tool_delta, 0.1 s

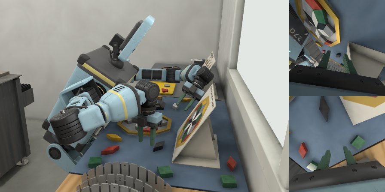R 13 507 942, 0 100 0, 85 0 -52, 41. L 200 492 1283, -59 70 -40, 79 41 -46, 40. Base. Camera 1464, 0 32 95, 100 -1 0

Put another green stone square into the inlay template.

R500500500 L495517485496486489500
